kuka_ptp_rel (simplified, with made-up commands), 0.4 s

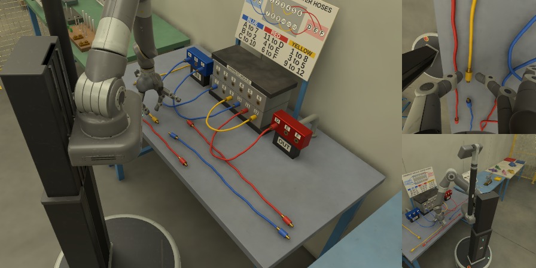R joints -70 42 6 120 -27 29 54, 188 408 59, 5 -10 -99, 85 52 -1, 27, tips 0 -26 175, 30 122 159, 0 24 178, -30 125 157. Torso joints 866. Base. Camera 228 -830 1026, 11 73 -67, 99 -11 5

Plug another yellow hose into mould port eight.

PTP_REL {A1 -0.84, A2 3.55, A3 -1.22, A4 -1.09, A5 0.48, A6 -2.94, A7 2.07}
GRIP(0.0)
SET_thumb({thumb_x 0.0, thumb_y 14.0, thumb_z -5.4})
SET_index({index_x 0.0, index_y -5.0, index_z 4.8})
SET_middle({middle_x 0.0, middle_y -21.5, middle_z -8.9})
SET_ring({ring_x 0.0, ring_y -4.3, ring_z 4.9})
